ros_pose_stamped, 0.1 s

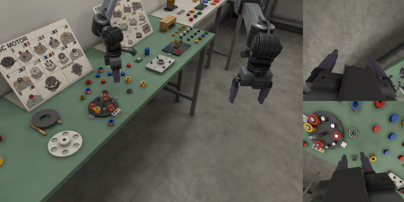R 270 -336 98, 0 0 -100, -97 -25 0, 42. L 570 169 228, 0 0 -100, 0 -100 0, 94. Base. Camera 1244 -185 788, -76 2 -65, 0 100 3
right_pose: {position: {x: 0.2702, y: -0.3363, z: 0.0980}, orientation: {x: 0.789, y: -0.614, z: 0.002, w: 0.001}}
right_gripper: {position: 0.0418}
left_pose: {position: {x: 0.5696, y: 0.1687, z: 0.2278}, orientation: {x: 1.000, y: 0.000, z: 0.000, w: 0.000}}
left_gripper: {position: 0.0940}
base: {forward: 0.0000, left: 0.0000, turn_left: 0.000}

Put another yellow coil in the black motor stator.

right_pose: {position: {x: 0.2378, y: -0.3201, z: 0.0910}, orientation: {x: 0.828, y: -0.561, z: 0.001, w: -0.002}}
left_pose: {position: {x: 0.5696, y: 0.1686, z: 0.2279}, orientation: {x: 1.000, y: 0.000, z: 0.000, w: 0.000}}
base: {forward: -0.0002, left: -0.0001, turn_left: 0.000}
